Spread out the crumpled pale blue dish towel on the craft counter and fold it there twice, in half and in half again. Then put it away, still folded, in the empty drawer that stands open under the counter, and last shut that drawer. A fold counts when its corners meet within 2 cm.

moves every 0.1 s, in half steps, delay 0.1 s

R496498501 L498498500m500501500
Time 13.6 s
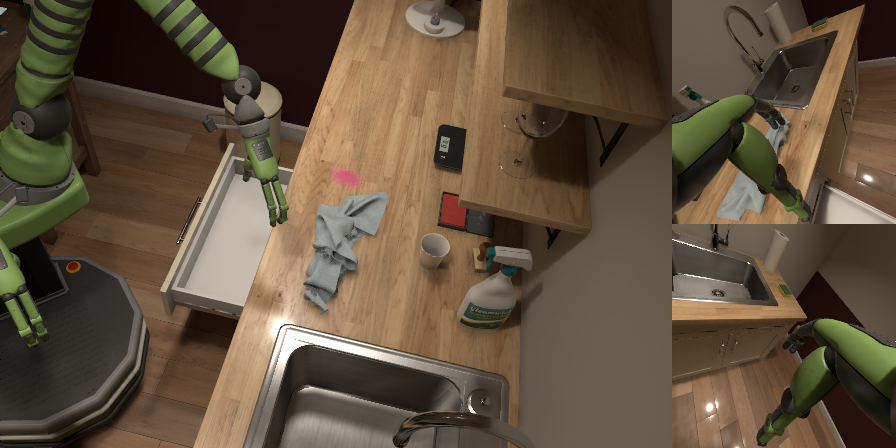C552 R390743379500600500554500416118t515472641i523610644m506610644e289646412 L484758460500600500446500584118t515527641i523390644m506390644e400649513

L500500498500502500500t500495502i500506500m500506500
L503502492500506500500t500489502i500512500m500512500
R498498500 L512506483500514500500t500489502i500512500m500512500
L522510473502524500500t500491503i500512500m500512500
L529516461502532498500t500491501i500512500m500512500
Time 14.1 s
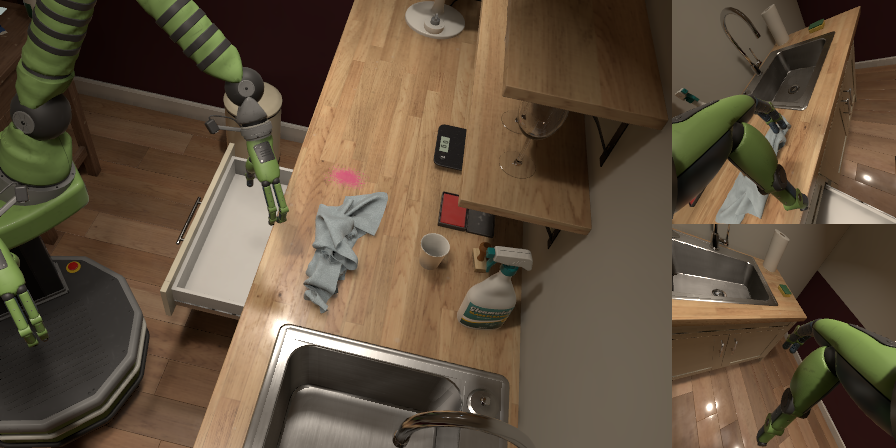C552 R390742379500600500554500416118t515472641i523610644m506610644e289646412 L486758459500600500449500586100t515517643i523402644m506402644e402649512

L534520454502536498500t500491500i500512500m500512500
L536522452502538498500t500495498i500512500m500512500
R496498501 L539522451502540500500t500498498i500512500m500512500
L541522451502540500500i500512500m500512500
L541522451502540500500t500492499i500512500m500512500
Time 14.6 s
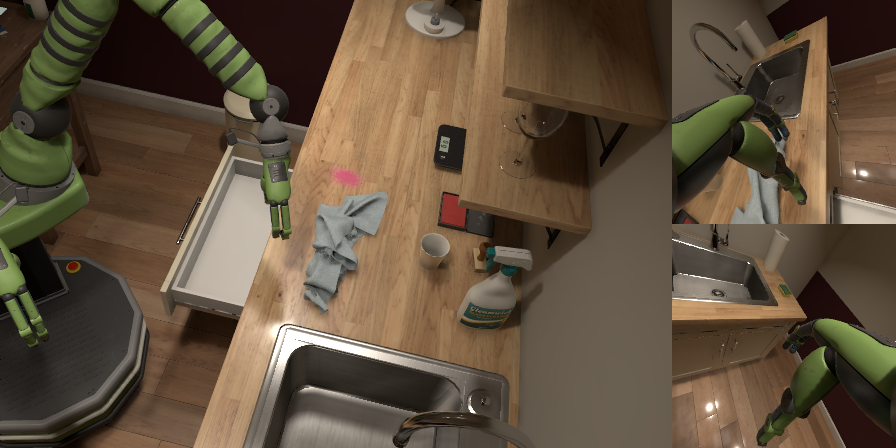C552 R390743379500600500554500416118t515472641i523610644m506610644e289646412 L493763450500600502472498596075t515511644i523421644m506421644e414655507

L538522453502540498500t500490502i500512500m500512500
L539522451502540498500t500488502i500505500m500505500
L539522451502540498500t500488502i500505500m500505500
L539522451502540500500t500488501i500502500m500502500
L539522451502540500500t500488501
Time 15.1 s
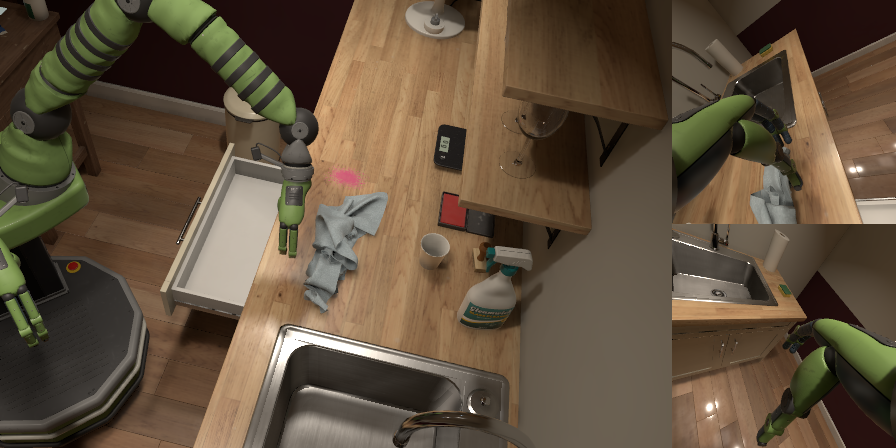C552 R390743379500600500554500416118t515472641i523610644m506610644e289646412 L501767440501600504499496600047t515495646i523433644m506433644e427664499

L539522451502540500500t500498500i500502499m500501499
L538524453502540500500t500495501i500505499m500503499
L536524454502538498500t499497500i500499500m501500500
L534524458502536498500t500493501i500502500m500501500
L529524463502532498500t500499500i500497501m500498501
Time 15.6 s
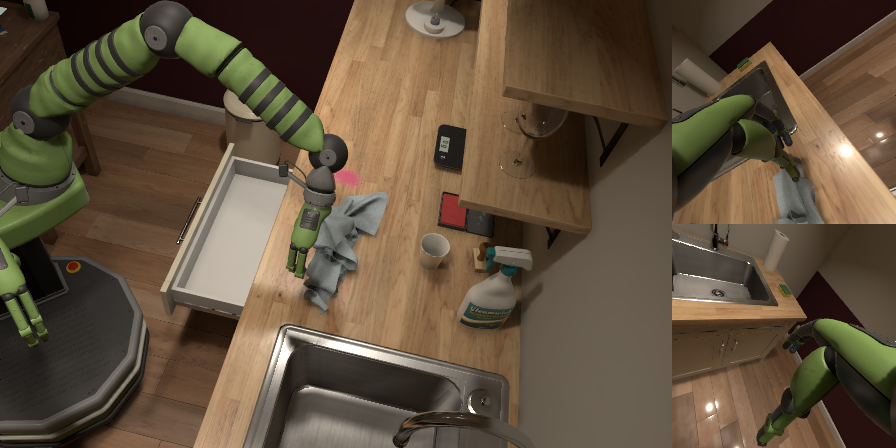C552 R390743379500600500554500416118t515472641i523610644m506610644e289646412 L509772431502600505525495597034t515485647i523436643m506436643e439676490

L524524467500528500500t500499500
L522524473500524500500
L519524474500522500500
L519524478502522498500
L517526476502522498500
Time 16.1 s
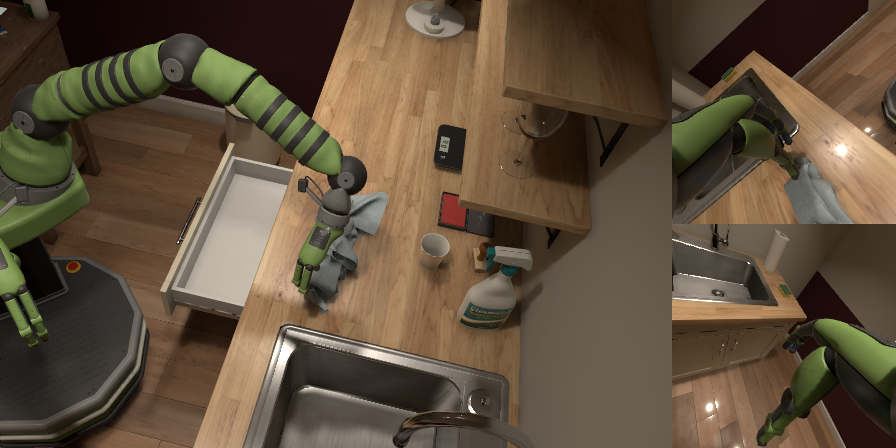C552 R390743379500600500554500416118t515472641i523610644m506610644e289645412 L515777425503600505543494590034t515483647i523435644m506434644e447688483

L517526476502522498500
L517526478502522500500
L517524480502520500500
L514520482500516500500
L510514485500512498500
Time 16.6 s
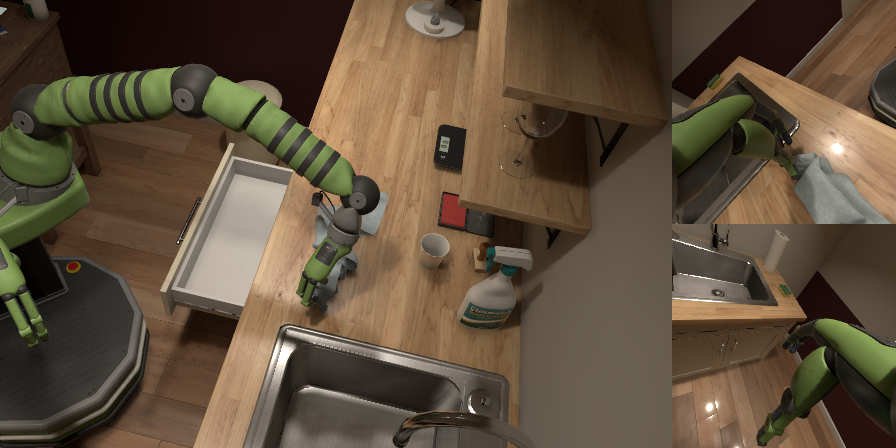C552 R390743379500600500554500416118t515472641i523610644m506610644e289645412 L519783420504600506555493583034t515483647i523435644m506434644e452700477

L505508491500508498500
hold
hold
hold
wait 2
L496496501
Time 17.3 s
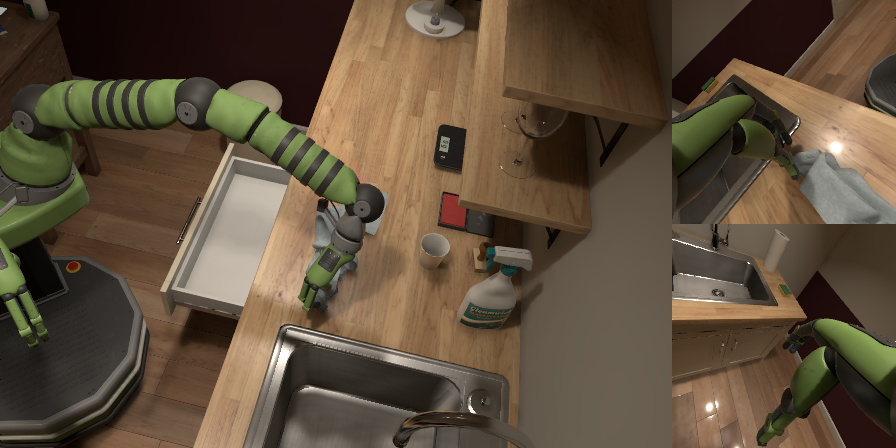C552 R390743379500600500554500416118t515472641i523610644m506610644e289645412 L520785419505600506559493580034t515483647i523435644m506434644e453705474

L494494501
hold
hold
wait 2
L498514500
L498530498500502500500
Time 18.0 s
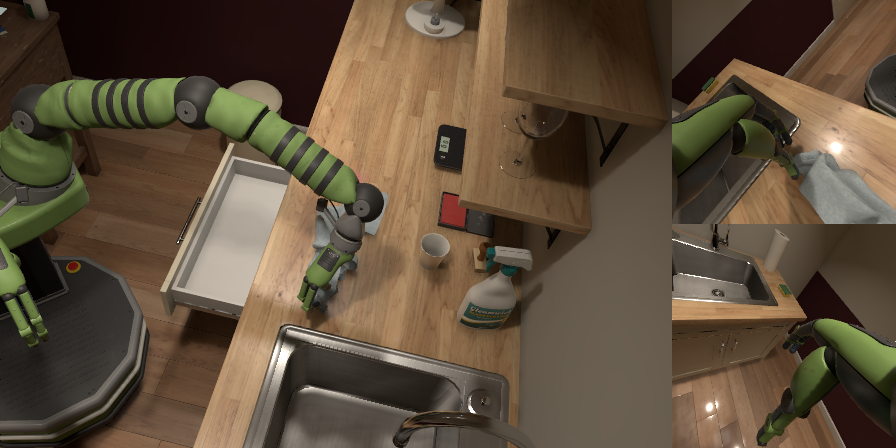C552 R390743379500600500554500416118t515472641i523610644m506610644e289645412 L520784419504600506559493580034t515483647i523435644m506434644e453704474

L500552498
L500562498
L500554500
L498540500
hold
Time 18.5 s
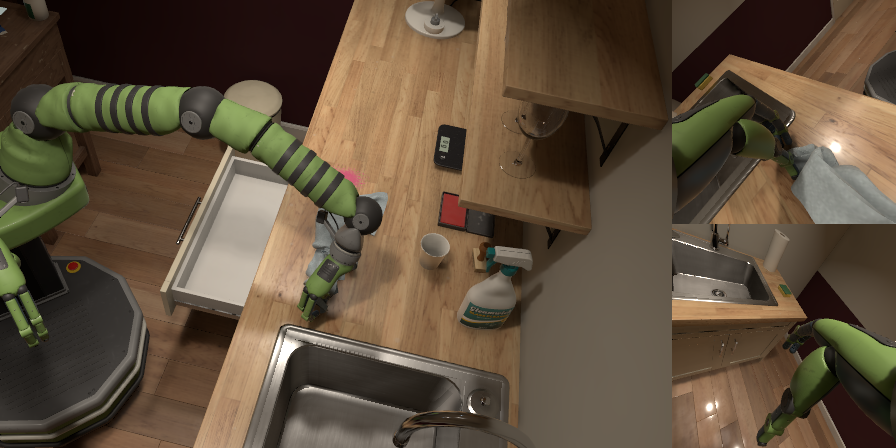C552 R390743379500600500554500416118t515472641i523610644m506610644e289645412 L520794418504600506560493580034t515483647i523435644m506434644e455710473

L496508499
hold
hold
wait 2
Lt500496500i500506500m500505500
hold
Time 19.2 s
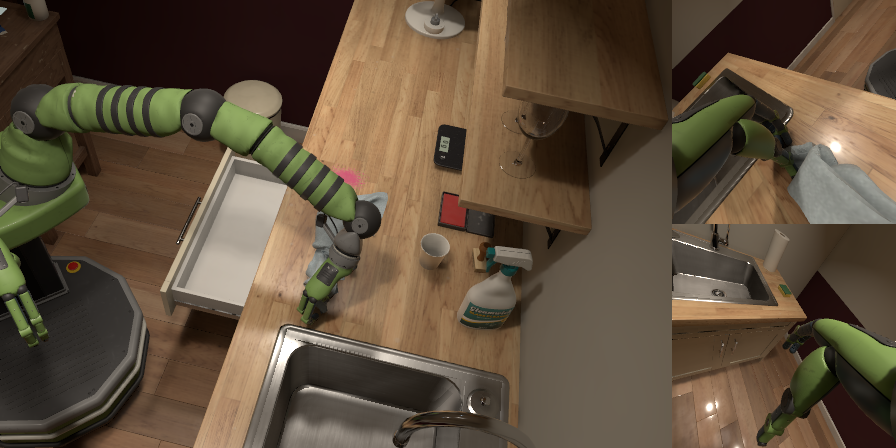C552 R390743379500600500554500416118t515472641i523610644m506610644e289645412 L520796418504600506560493580034t515483647i523435644m506434644e455711473

Lt500496500i500506500m500506500
Lt500496500i500506500m500505500
Lt500496500i500506500m500505500
Lt500496500i500506500m500506500
Lt500496500i500506500m500506500
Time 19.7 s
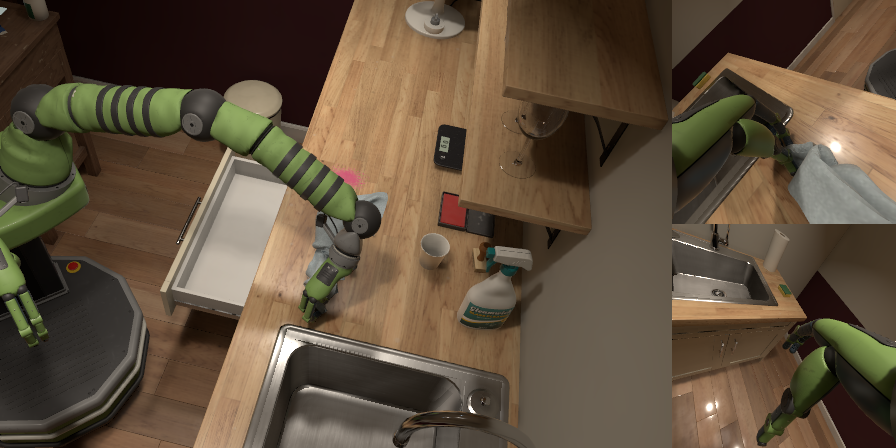C552 R390743379500600500554500416118t515472641i523610644m506610644e289645412 L520796418504600506560493580019t515478647i523444644m506442644e455711473

Lt500496500i500506500m500506500
Lt500496500i500506500m500506500
Lt500496499i500506499m500506499
Lt500496499i500506499m500506499
Lt500496500i500506500m500506500
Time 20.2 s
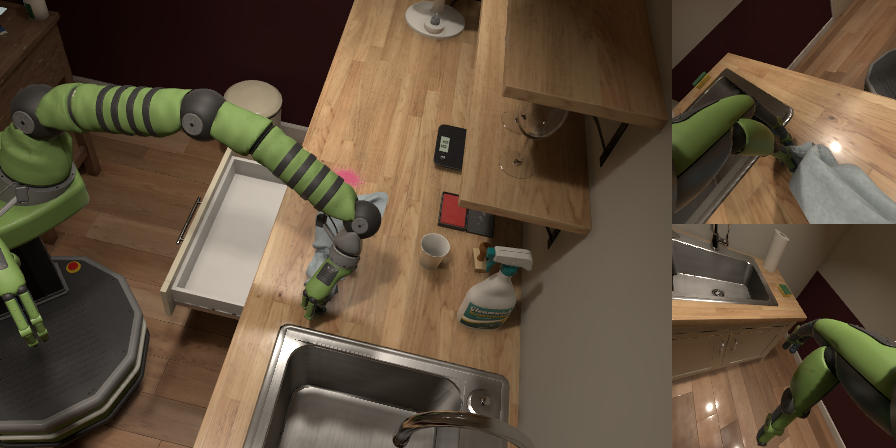C552 R390743379500600500554500416118t515472641i523610644m506610644e289645412 L520796418504600506560493580005t515472647i523453644m506452644e455711473

Lt500495500m500505500
Lt499500500i499505499m500505500
Lt500493500i498505497m500502498
Lt501487499i497508495m500503497
Lt501481499i496509495m499504497
hold
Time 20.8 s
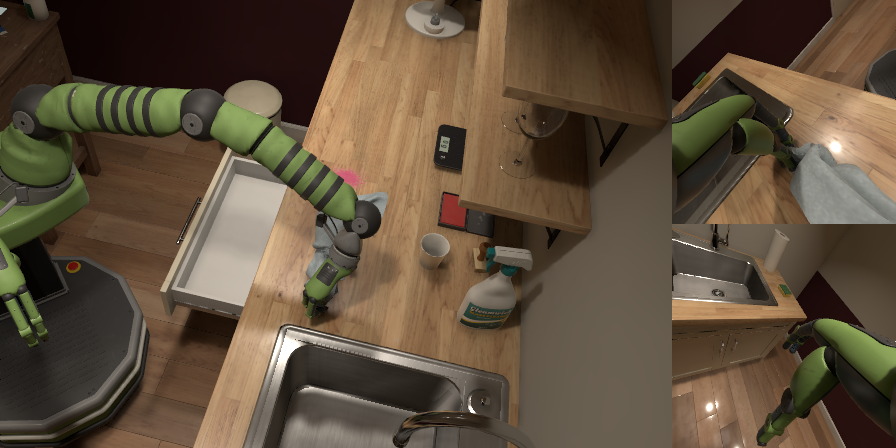C552 R390743379500600500554500416118t515472641i523610644m506610644e289645412 L520796418504600506560493580000t515471646i524456645m506456644e455711473

hold
Lm500505497
Li498511495
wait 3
R501498504501500496500t500505502i500495500m500494500 L498488504t502475497i495515492m500508496
R507498507503502492500t500511502i500489500m500489500 L497474508t503468496i494518490m499510495
R514498514506502487500t500511502i500488500m500488500 L494452513t503468495m499510494
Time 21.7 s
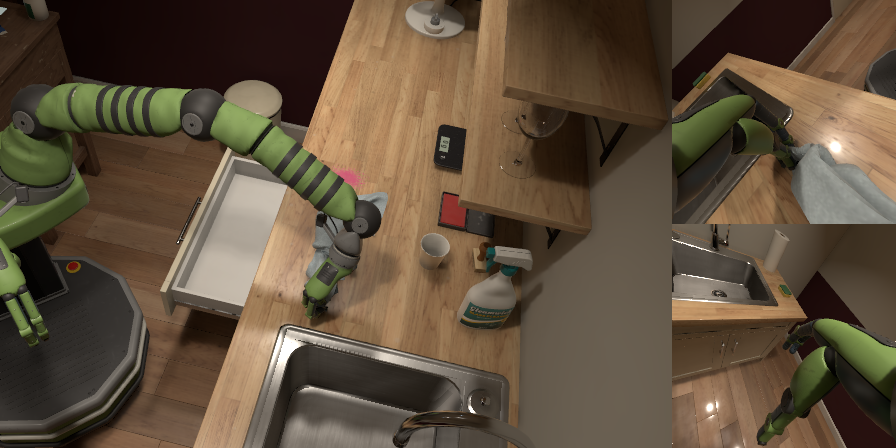C552 R391743379500600500554500416118t515474642i523607644m506607644e289645412 L520796418504600506560493580000t514470646i524456645m506455644e455711473

R524498519509504481500t500509503i500488500m500488500 L494432517t503468495
R529498526511506477500t500509501i500488500m500488500 L491414523498498502500i495519489
R535500529514506474500t500509500i500488500m500488500 L490402527498496502500
R537500529514506472500t500505498i500488500m500488500 L490388531496490501500
R539500529514506472500t500503499i500488500m500488500 L489376535494484501500
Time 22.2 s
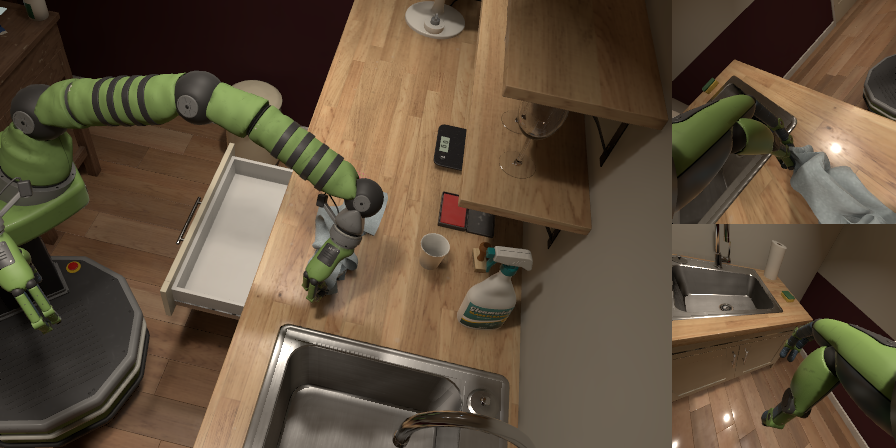C552 R397742384514599506551498414081t515491645i523587644m506588644e289645413 L519782422504600505559494581000t514469646i524457644m505456644e453703476

R538500531514506472500t500502498i500488500m500488500 L487364537492478501500t503468495i493518490
R538500531514506472500t500508499i500488500m500488500 L487358541492474503500
R536500531514506472500t500509501i500495500m500495500 L487354541490472503500
R539500529514508470500t500509502i500495500m500495500 L487354541490472503500
R539500529514508470500t500512502 L485354538490470503500
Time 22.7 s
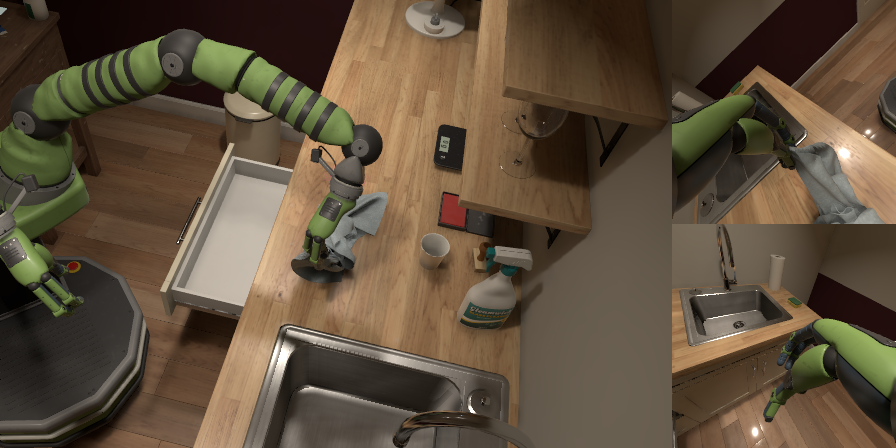C552 R406743390532594514547497412060t515497644i523572644m506572644e291645416 L518756429502600500546499589000t515469646i526457644m505456644e446687485

R538500531514508472500t500512501 L483354536490470503500
R537500529512506471500t500511501 L482356532490470503500
R537500529512506473500t500504501i500496499m500497499e534506565 L482358528490470501500
R533502528511506475500t500502500i500500499m500499500e532508547 L481366522490470501500
R531504528513506477500t500501500i500501500m500501500e523508495 L481372520490470501500
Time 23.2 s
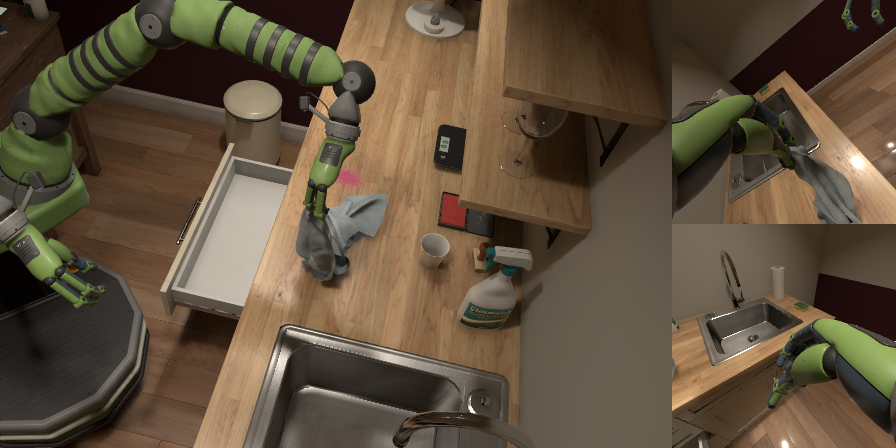C552 R415742395550584520542496410042t515511647i523568643m506568643e296646426 L515729435502600493527506596000t515469646i526457644m505456644e437673494

R529506526513506477500e512510441 L480382516490472503500
R525504521511504479500m500501500e505514400 L482396514490476503500
R524500519509504481500e499520381 L484412512492480501500t503468495
R522496517506502483500e498528373 L486420512492482501500
R520496517506502483500e501538367 L486424512494484501500
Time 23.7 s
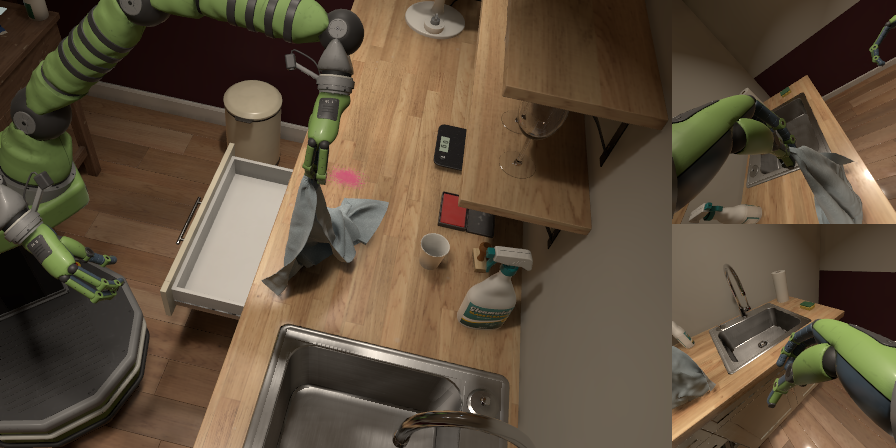C552 R422744400561576523539497408043t515512646i523570644m506570644e299648417 L512708438502599487510512599000t514469646i526457644m505455644e429665498

R520496517506502483500e506550360 L486420512494482501500m500511494
R520496519508502483500e510560358 L484418512494482501500
R522494519508504483500e516572363 L484414512494480501500
R525496521511504479500e527594356 L482400516492478501500
R531498526511504475500e537622352 L482382518490472501500
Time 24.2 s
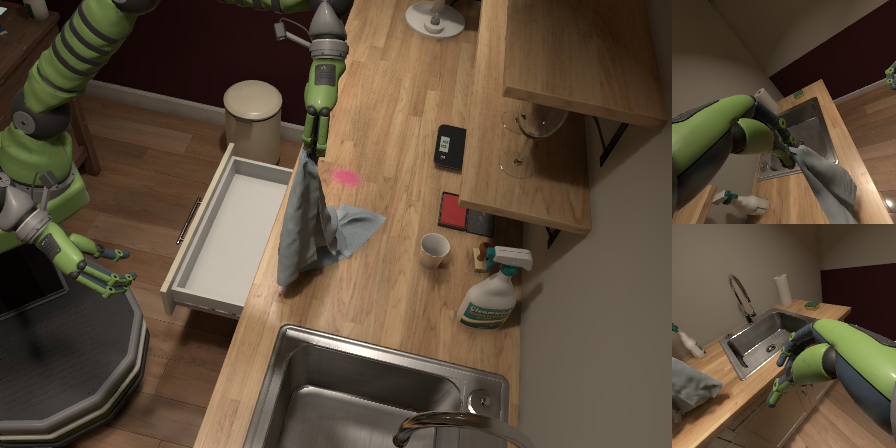C552 R427743403569568524536496407043t515512646i523570644m506570644e300657391 L510693440503599484498517599000t514468646i526458644m506455644e424661501

R537498529514504472500e549646353 L479364521488468500500
R538496531516506470500e557662368 L477358521488468502500
R541496529516506470500e560664393 L477368519488470502500
R539498529514506472500e561658419 L480388516490474501500
R533500526511506475500e554636444 L484418512494480501500
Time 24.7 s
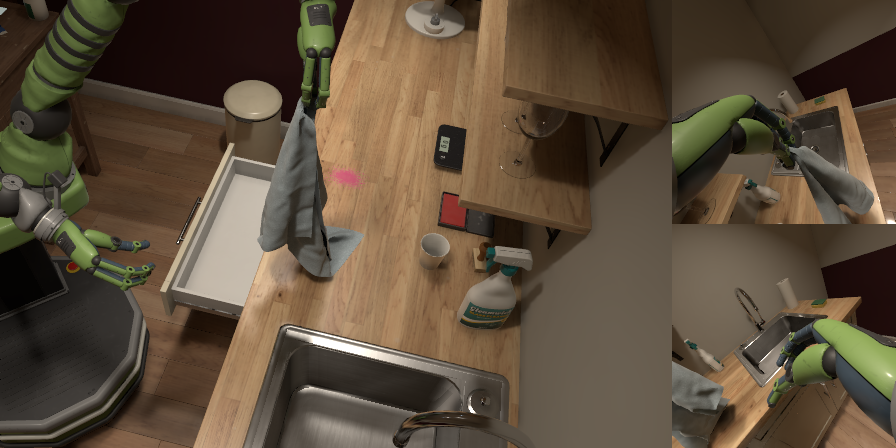C552 R435743409581553527532498405043t515512646i523570644m506570644e309683365 L507668443506597477478524595000t514468646i526458644m506455644e418657502

R523502521509504481500e543606465 L487448508496488499500
R514502516506502487500e531570482 L491472505
hold
R501500506
hold
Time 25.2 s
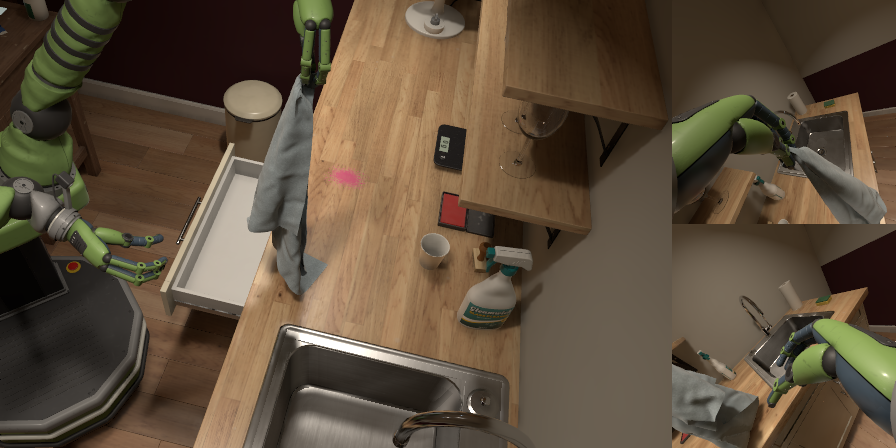C552 R440742412586543527530500405043t515512646i523570644m506570644e316702357 L506660444508597475471526592000t514468646i526458644m506455644e417656502

hold
hold
hold
R496498501
R494496503
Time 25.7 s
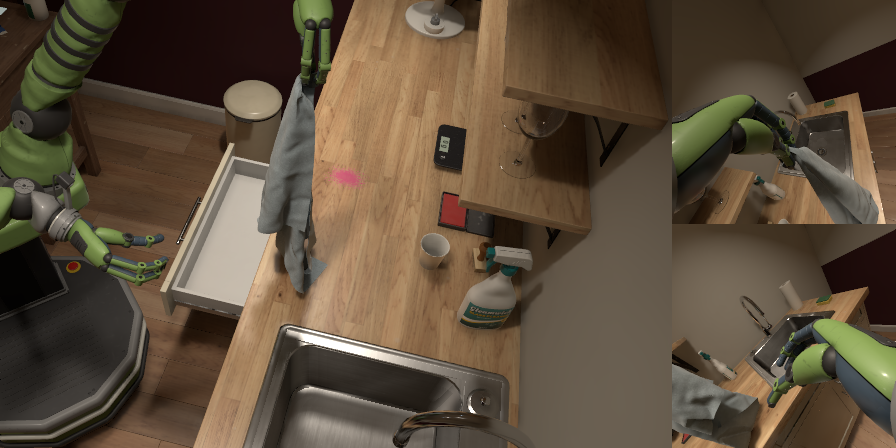C552 R440742412586542527530500405043t515512646i523570644m506570644e316703357 L506660444508597475471526592000t514468646i526458644m506455644e417656502

hold
hold
hold
hold
hold
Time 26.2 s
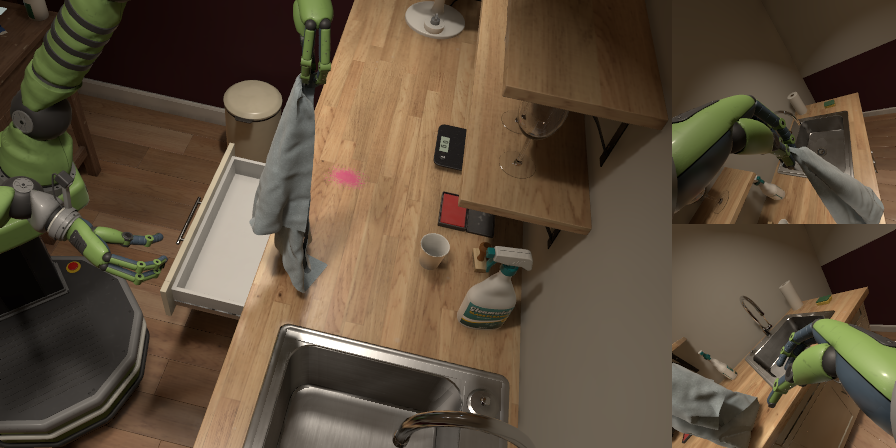C552 R439742412586542527530500405043t515512646i523570644m506570644e316702357 L506660444508597475471526592000t514468646i526458644m506455644e417656502

hold
hold
hold
hold
hold
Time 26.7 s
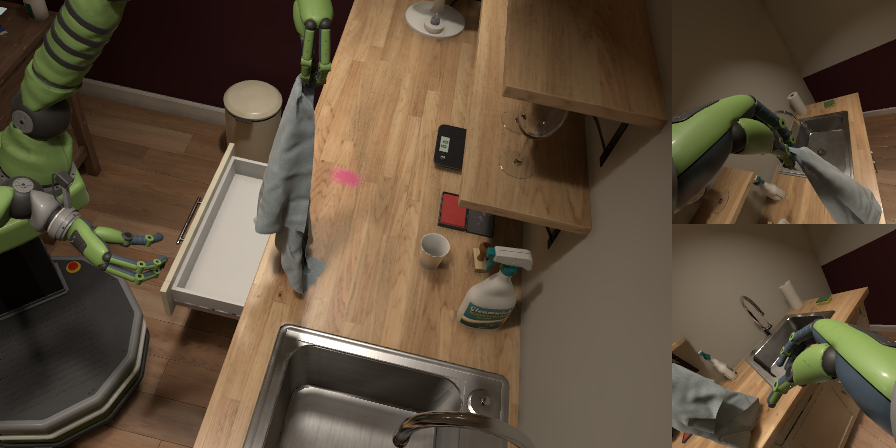C552 R439742412586542527530500405043t515512646i523570644m506570644e316702357 L506660444508597475471526592000t514468646i526458644m506455644e417656502

hold
hold
hold
hold
hold
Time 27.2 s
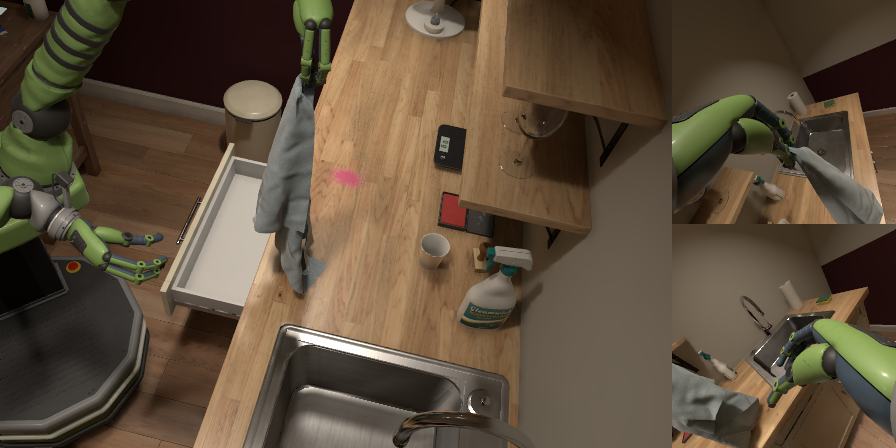C552 R439742412586542527530500405043t515512646i523570644m506570644e316702357 L506660444508597475471526592000t514468646i526458644m506455644e417656502

hold
hold
hold
hold
hold
hold
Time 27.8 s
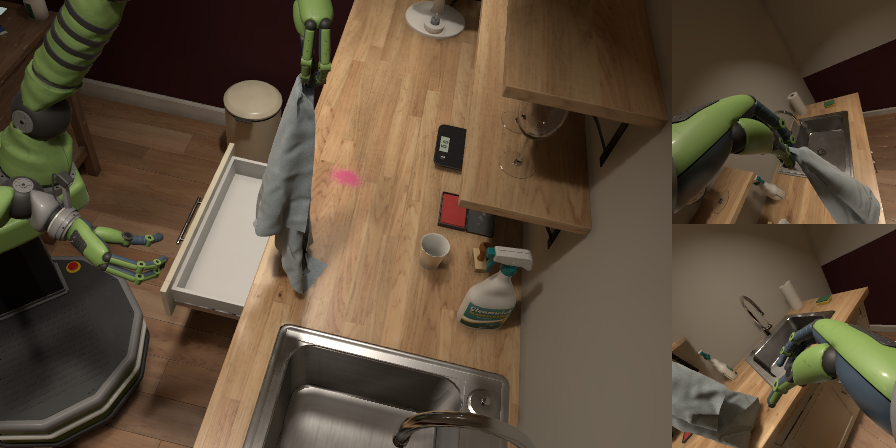C552 R439742412586542527530500405043t515512646i523570644m506570644e316702357 L506660444508597475471526592000t514468646i526458644m506455644e417656502

hold
hold
hold
hold
hold
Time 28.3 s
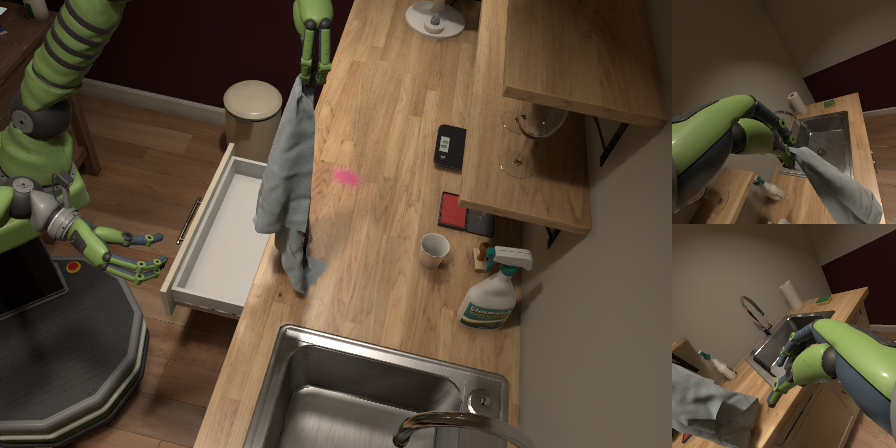C552 R439742412586542527530500405043t515512646i523570644m506570644e316702357 L506660444508597475471526592000t514468646i526458644m506455644e417656502

hold
hold
hold
hold
hold
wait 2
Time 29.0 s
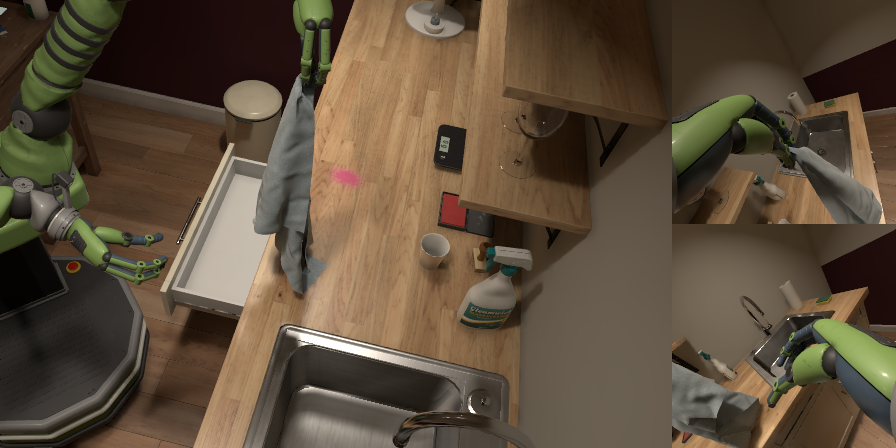C552 R439742412586542527530500405043t515512646i523570644m506570644e316702357 L506660444508597475471526592000t514468646i526458644m506455644e417656502

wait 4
L492498497500504498500
L491498495501510494500
L483498488502520486500
L480498483503530480500
L475498479503536474500
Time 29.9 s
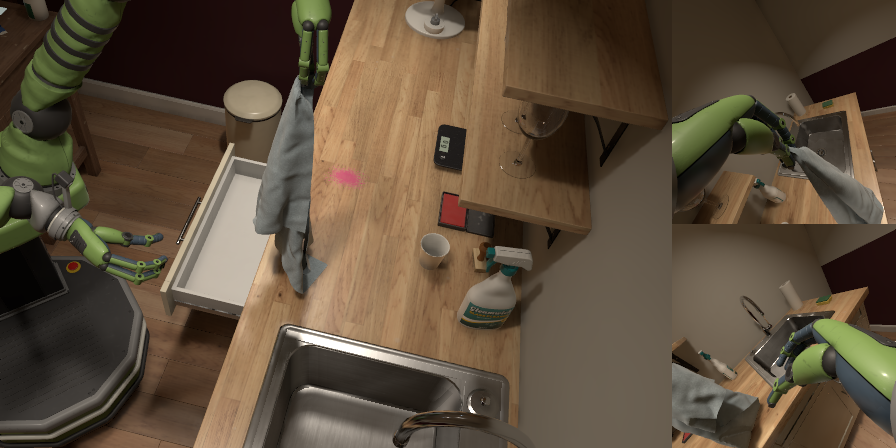C552 R439742412586542527530500405043t515512646i523570644m506570644e316702357 L506660443509596475476526593000t514468646i526458644m506455644e417656502

L473498476504542472500
L471498474504544472500
L471498474504544472500
L473500474504544472500
L473500474504544472500
